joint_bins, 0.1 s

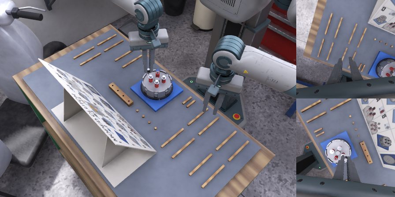R joints 90 17 -88 109 -90 92 -144, 516 7 154, 1 0 -100, 83 -56 1, 10. L joints 81 57 -76 126 90 -98 98, 488 288 161, 0 0 -100, 50 -87 0, 24. Torso joints 741. Camera 976 531 909, -39 -45 -81, -75 66 -1

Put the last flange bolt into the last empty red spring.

128 127 128 134 128 129 115 1 128 128 128 128 128 128 128 47 128
